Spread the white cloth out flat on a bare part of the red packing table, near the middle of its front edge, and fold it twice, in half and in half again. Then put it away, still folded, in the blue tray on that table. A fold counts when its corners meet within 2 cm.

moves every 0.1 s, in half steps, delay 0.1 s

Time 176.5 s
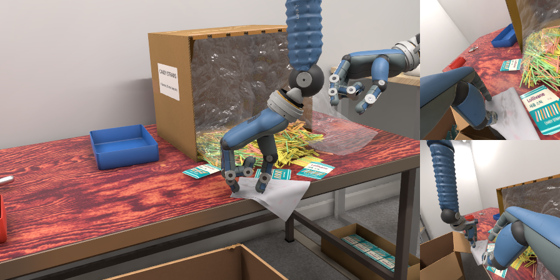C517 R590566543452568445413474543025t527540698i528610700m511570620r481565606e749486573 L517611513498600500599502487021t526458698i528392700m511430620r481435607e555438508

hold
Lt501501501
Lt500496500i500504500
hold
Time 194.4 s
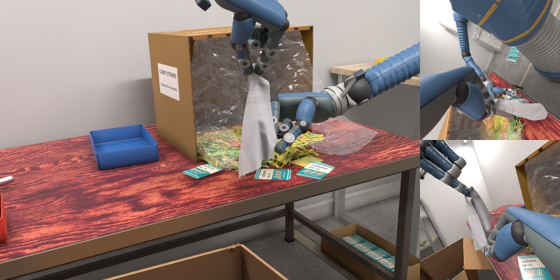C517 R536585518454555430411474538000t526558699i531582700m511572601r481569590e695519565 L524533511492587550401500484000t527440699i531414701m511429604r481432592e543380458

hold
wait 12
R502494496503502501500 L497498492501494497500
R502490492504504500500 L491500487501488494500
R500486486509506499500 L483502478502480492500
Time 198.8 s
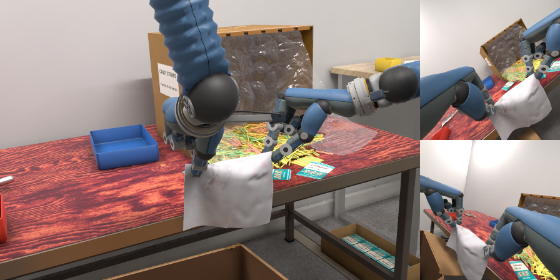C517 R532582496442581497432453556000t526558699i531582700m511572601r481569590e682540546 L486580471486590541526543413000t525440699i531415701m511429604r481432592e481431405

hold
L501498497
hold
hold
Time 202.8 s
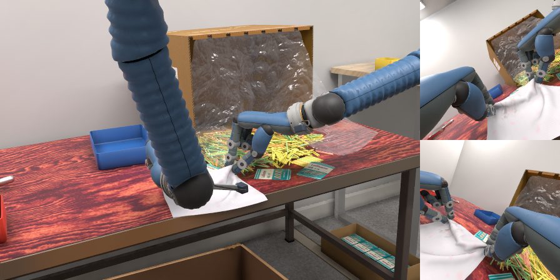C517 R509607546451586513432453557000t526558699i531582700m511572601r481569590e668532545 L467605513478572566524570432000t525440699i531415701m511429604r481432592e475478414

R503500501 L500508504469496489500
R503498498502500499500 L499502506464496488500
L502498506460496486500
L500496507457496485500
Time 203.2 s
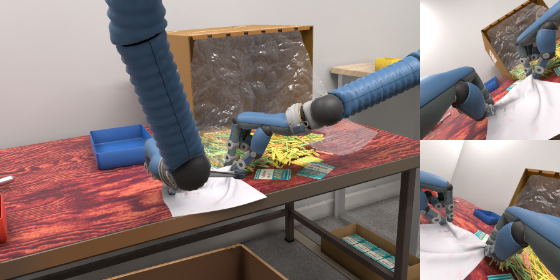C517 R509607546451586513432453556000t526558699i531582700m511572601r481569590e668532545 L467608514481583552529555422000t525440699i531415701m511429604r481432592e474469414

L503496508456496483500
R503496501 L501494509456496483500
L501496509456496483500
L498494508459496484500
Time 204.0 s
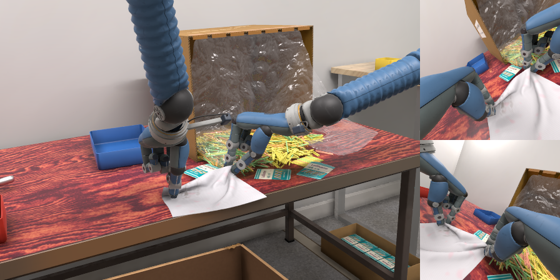C517 R509608546451586513432453556000t526558699i531582700m511572601r481569590e667532545 L467609514498600509538509408000t525440699i531415701m511429604r481432592e481445435

R503496498
hold
hold
hold
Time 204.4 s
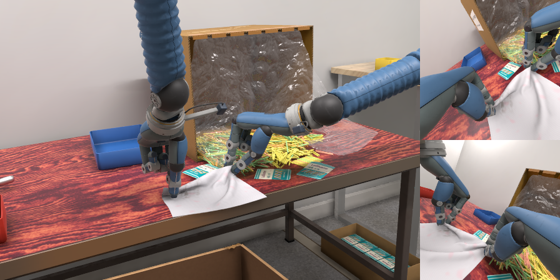C517 R509607546451586513432453556000t526558699i531582700m511572601r481569590e667532545 L467610514500600502539502408000t525440699i531415701m511429604r481432592e483442440

R502496499
hold
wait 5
L504498495
L506502491
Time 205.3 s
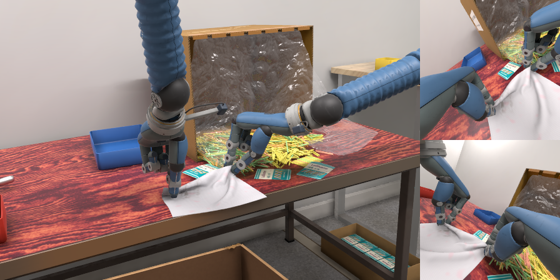C517 R509607546451586513432453556000t526558699i531582700m511572601r481569590e667532545 L467610514499600502539502408000t525440699i531415701m511429604r481432592e483442440

L505506490
L505506492
hold
L503500498
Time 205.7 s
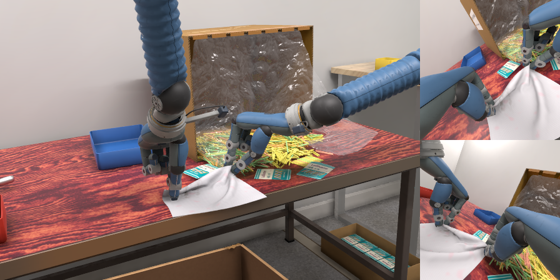C517 R509607546451586513432453556000t526558699i531582700m511572601r481569590e667532545 L467611513499600502539502408000t525440699i531415701m511429604r481432592e482443440

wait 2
R503496501t501516496i502488496m500500501r500500501 L503500501t502493498i501507498m500500501r500500501
R501496502t502524492i503480492m500499502r500499502 L499500503t501505499i498493500m500501506r500502505
R500496504t503530489i505474489r500499501 L498500504t502515500i497479501m500500510r500501509
R500496504t503530490i505473489m501500500 L496500505t501522500i497478499m500500510r500501509
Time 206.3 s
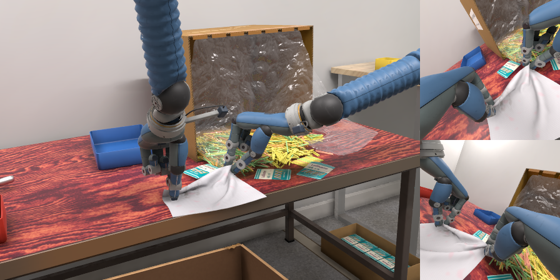C517 R509607546451586513432453556000t526560698i531583700m511571603r481568591e667532545 L467611513499600502539502408000t526445698i530410700m511429610r481434598e482444440

R500496504t503529490m500501499r500501499 L496500505t500524500i496472499m500500504r500501508
R500496504 L496500505t500519499i498477498m500500504r500502505
R500496504 L495498503t500515499i499487499r500501503
R500496504 L497498502t500510499i500499500m500500503
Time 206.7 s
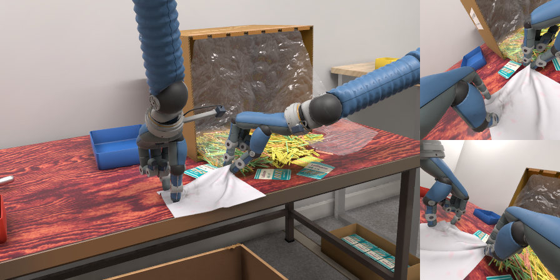C517 R508608547451586513432453556000t526560699i531583700m511572602r481569591e667532545 L466611514500600501539501408039t527469697i527379699m511429617r481435606e482444440

R500496504m500500499 L497498502t500499500i500500501m500501502
R500496504r500500499 L498498504t500482499i501509499m500501498r500500497
R500496504 L496496505t501471497i502518497m500501495r500500495
R500496504 L495498508t502471495i503522496r500500495
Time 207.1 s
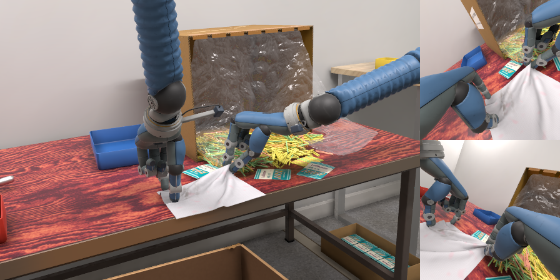C517 R508608548451586513432453556000t526560699i531583700m511572601r481569590e667531545 L465611515500600501539501408019t527455696i528390698m511430616r481435603e482445440

L494496506t501483497m500500495r500500495
L496494505t499520504i498487503m500500504r500500505
L496494505i497483504m500500504
L496494505
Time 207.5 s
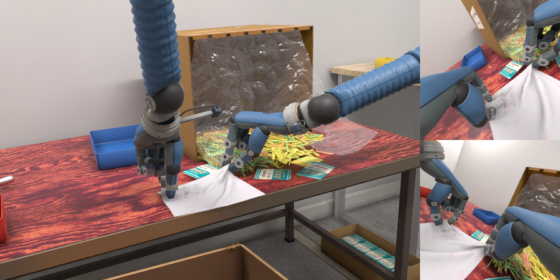C517 R508607549451586513432453556000t526560699i531583700m511572601r481569590e667531545 L463611516499600502539502408026t527460697i527387699m511431617r481435606e482445440

L498498504t499511501m500499503
L498500504t499508501
L497500502
L497500502
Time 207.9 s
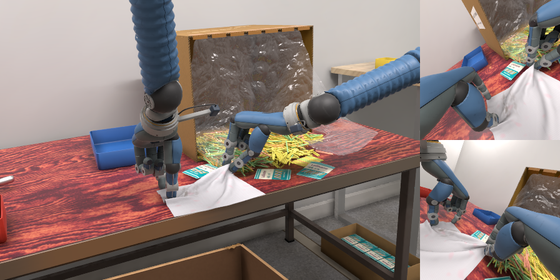C517 R508607549451586513432453556000t526560699i531583700m511572601r481569590e666531545 L463611517500600501539501408033t527467698i527385700m511430619r481435607e482445441

hold
L500500500t498503500
hold
Lt497501500
Lt497500500
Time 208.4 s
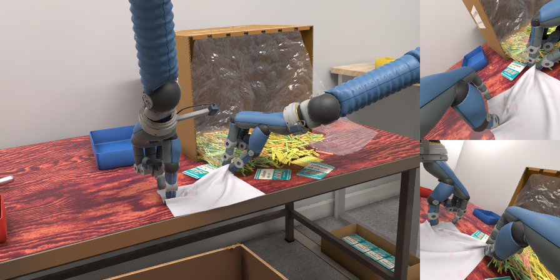C517 R508607548451586513432453556000t526560699i531583700m511572601r481569590e666531545 L462611518500600501539501408035t526468698i527385700m511430619r481435607e482445441

hold
Lt498499500
Lt498499500
L503496498498500501500t498498500
R503496501498500497500 L503488498493500497500
R503498501495500496500 L505480497487500494500t499498500
R504496502493500493500 L506470494480500491500
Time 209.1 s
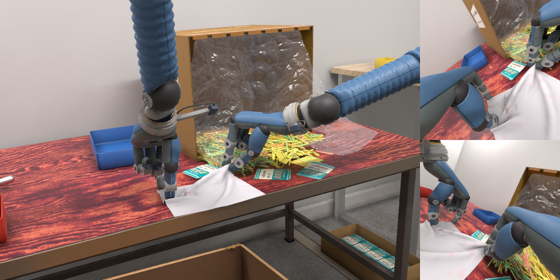C517 R508608549452587513432454557000t526560699i531583700m511572601r481569590e666530546 L462611517501600499539499408033t525466698i527385700m511430619r481435607e483443442

R506496501493500493500e486488500 L507472493476502492500t501499500
R506496501495500492500 L507478493476500492500
R506498501496500493500 L506492491478500492500t501500500
R506498501496500493500 L505504492485500495500
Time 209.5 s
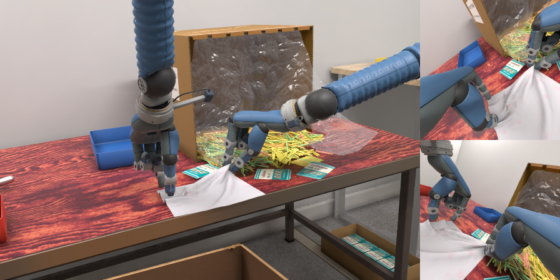C517 R508608549456589509430459558000t526560699i531583700m511572601r481569590e665528547 L463607515506599486539485409032t526465698i527385700m511430619r481435607e488438449

L506508494491500497500
R503496501498500497500 L504506495
L502500499
L494496506
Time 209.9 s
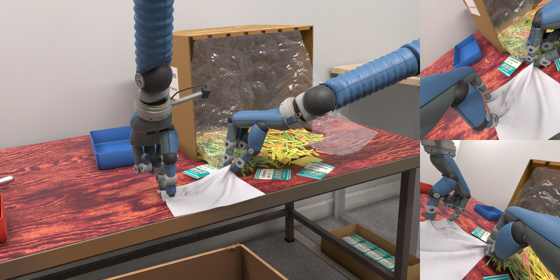C517 R508608549458590508429462559000t526560699i531583700m511572601r481569590e664527547 L464609514509598481538479410032t526465698i527385700m511430619r481435607e489439452

L488496510
L484496515
L483496514
L484496515i499500500
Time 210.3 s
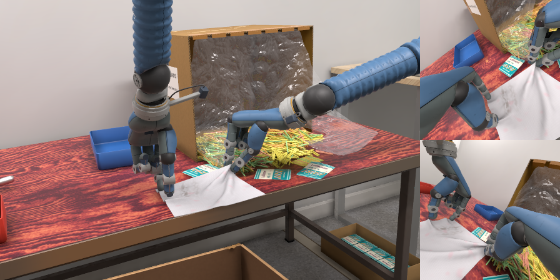C517 R508608549458591508429462559000t526560699i531583700m511572601r481569590e664527547 L461609516509598480538479410032t526465698i527386700m511430619r481435607e488440452

R503496498 L486496511
hold
hold
hold
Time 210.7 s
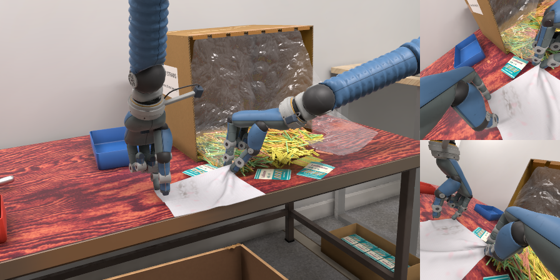C517 R508608549458591508429462559000t526560699i531583700m511572601r481569590e664527547 L459609518509598480538479410032t526465698i527386700m511430619r481435607e488441452

Li499499501
hold
hold
Li499498500
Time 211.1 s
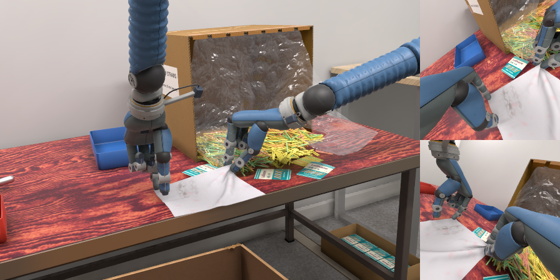C517 R509608549458591508429462559000t526560699i531583700m511572601r481569590e664527547 L459609518508598481538479410032t526465698i527386700m511430619r481435607e488441451

hold
Rt502519493i503483493m500499504r500498504 L503494501
Rt501502497i499505500m500497511r500496510 L503488501
R502494499t500490499i499509498m500499510r500499511 L503482501
R503492498t501488500i498518500m500498512r500499509 L504476500i500499499
R503490498t500489501i498516500m500500509r500499508 L504470500i500500499
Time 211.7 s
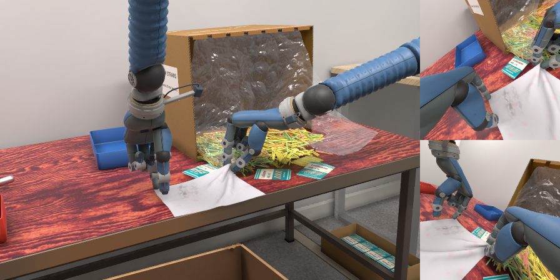C517 R508608549458591508429462559000t526556697i530589699m511570612r481566600e664526547 L459608518508598481538479410033t526465698i527384700m511430619r481435607e488440451

Rt500496501i499508501m500499505r500498505 L503466501i500501500
Rm500501502 L503466501
R503494501t500501500 L503470498
Ri500499500
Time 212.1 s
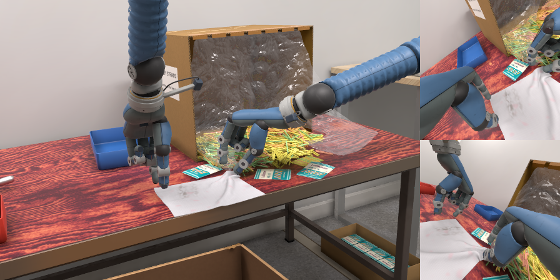C517 R509607549458591508429462559011t526548698i529601700m511570619r481564607e664526548 L459603518508598481539479410032t526465698i527384700m511430619r481435607e489436450

hold
hold
hold
hold
hold
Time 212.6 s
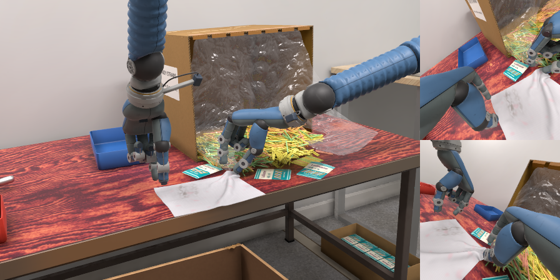C517 R509607549458591508429462559010t526549698i529601700m511570620r481564607e664526548 L459602518508598481538479410032t526465698i527385700m511430619r481435607e489435450

R503496498 L503494501
hold
L504494502
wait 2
L503496498
hold
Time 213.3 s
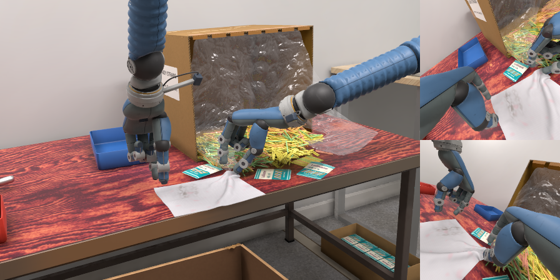C517 R509607549458591508429462559010t526549698i529601700m511570620r481564607e665526548 L459601518508598481538479410032t526465698i527385700m511430619r481435607e489435451

R502492499t500496500i499504500 L503492498
R503478498t500487500i498513500 L505478497503500501500
R504462495t500486500i498514500 L506462491507500503500
R506446491 L514454477514500507500
R509438485e497476514 L521458463521500510500
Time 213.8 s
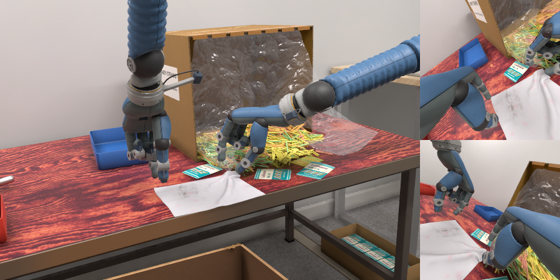C517 R509603549458590508429462559031t526536698i527614700m511570620r481564607e665524550 L459597517507599484539483409032t526465698i527385700m511430619r481435607e489431447

R515442469500502500500 L526470448529498515500
R522452453501502502500 L529480441534498516500
R529462434502504503500 L531486437537498517500e453536371
R534472421505504504500 L533490436538498514500e450554361
